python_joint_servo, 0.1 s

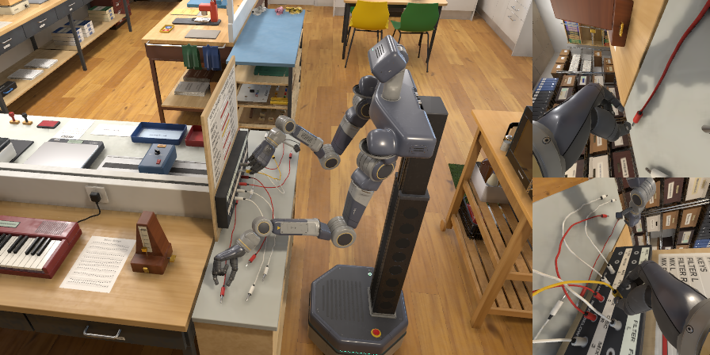R joints -7 31 -14 102 25 -82 -68, 539 -5 175, 62 -7 -78, 10 99 0, 1, tips 12 35 124, 16 58 126, 6 45 62, -10 43 56, -22 41 51. L joints 29 24 -15 76 -29 -48 -13, 580 479 45, 4 71 -71, -99 -6 -12, 13, tips 15 -27 124, 15 -67 125, 6 -43 74, -10 -40 66, -21 -39 59. Torso joints 664. Base. Camera 316 1390 1222, 9 -79 -61, -99 -11 -1
right.servo_j([-0.120, 0.535, -0.237, 1.772, 0.429, -1.426, -1.184])
right.gripper.move(0.001)
right.move_thumb(0.012, 0.035, 0.124)
right.move_index(0.016, 0.058, 0.126)
right.move_middle(0.006, 0.045, 0.062)
right.move_ring(-0.010, 0.043, 0.056)
right.move_little(-0.022, 0.041, 0.051)
left.servo_j([0.508, 0.423, -0.263, 1.323, -0.501, -0.834, -0.223])
left.gripper.move(0.013)
left.move_thumb(0.015, -0.027, 0.124)
left.move_index(0.015, -0.067, 0.125)
left.move_middle(0.006, -0.043, 0.074)
left.move_ring(-0.010, -0.040, 0.066)
left.move_little(-0.021, -0.039, 0.059)
torso.move(0.664)
base.move(0.000, 0.000, 0.000)

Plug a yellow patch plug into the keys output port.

right.servo_j([-0.120, 0.543, -0.236, 1.760, 0.432, -1.422, -1.188])
right.gripper.move(0.000)
right.move_thumb(0.014, 0.043, 0.122)
right.move_index(0.017, 0.050, 0.123)
right.move_middle(0.006, 0.045, 0.063)
right.move_ring(-0.010, 0.042, 0.056)
right.move_little(-0.021, 0.041, 0.051)
left.move_index(0.015, -0.066, 0.125)
